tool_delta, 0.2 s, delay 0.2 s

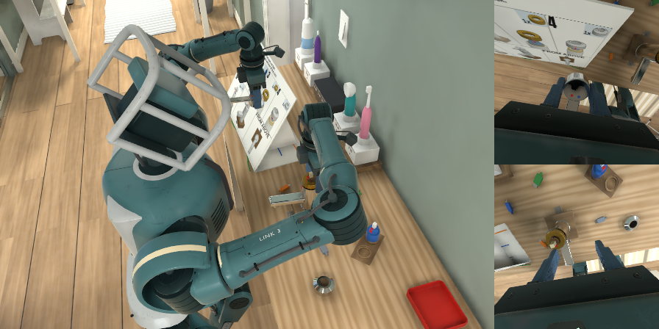R 104 859 776, 0 100 0, 21 0 -98, 68. L -44 798 1052, -1 100 0, 22 0 -98, 44. Base. Camera 1062, -6 71 70, 100 9 0

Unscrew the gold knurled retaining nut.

R508449524500500500500 L500500500500500500490 B500500500
